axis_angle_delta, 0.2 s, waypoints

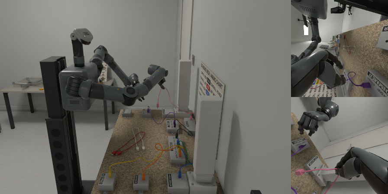R 580 271 292, 47 15 -87, -6 99 14, 0, tips 16 42 124, 24 49 125, 6 45 63, -14 43 57. L 418 373 160, 62 -32 -71, 28 94 -17, 13, tips 17 -25 124, 25 -67 125, 6 -44 75, -13 -40 67. Base. Camera 497 -1399 808, -3 94 -34, 100 3 0

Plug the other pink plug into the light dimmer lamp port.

right position: 0.1 0.1 0.0; gripper: 0.0; thumb: 0.3 2.0 -0.8; index: -0.2 -2.0 -0.9; middle: 0.0 0.0 0.0; ring: 0.0 0.0 0.0
left position: 2.1 -4.9 0.0; rotation: -0.14 -0.34 0.93 4.1; gripper: 1.3; thumb: 0.0 0.0 0.0; index: 0.0 0.0 0.0; middle: 0.0 0.0 -0.1; ring: 0.0 0.0 -0.1
base: 0.0 0.0 0.0
